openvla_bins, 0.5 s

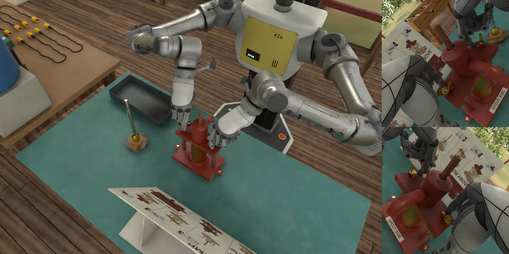R -16 -28 916, 0 61 79, -19 78 -60, 45, tips 12 8 134, 16 93 136, 6 47 80, -11 43 72. L 106 45 861, -1 61 79, 87 -38 30, 46, tips 12 -8 134, 17 -94 136, 6 -47 80, -11 -43 71. Base. Camera 878, 1 -61 -79

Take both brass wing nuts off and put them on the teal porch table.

125 133 125 128 128 128 64 129 139 128 128 117 128 128 128 128 128 128 128 121 129 128 128 128 128 70 131 117 128 128 135 128 128 128 128 128 128 128 128 128 128
